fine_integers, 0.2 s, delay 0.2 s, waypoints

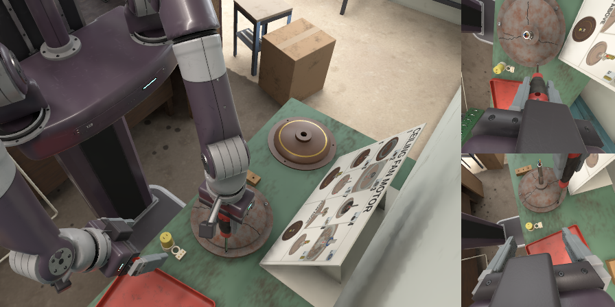R 368 -183 206, 4 58 -82, 100 -7 0, 94. L 466 -40 199, 1 0 -100, 99 14 1, 33. Base. Camera 676 -288 865, -38 47 -80, 78 63 0
36848,-18324,20614,-19409,-18124,-6174,9398,46623,-3997,19885,20601,23610,8,3316,0,0,0

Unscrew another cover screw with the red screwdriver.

36885,-18244,20615,-19429,-18163,-6152,9398,46188,-4206,19695,13417,28381,46,2340,-10,5,0
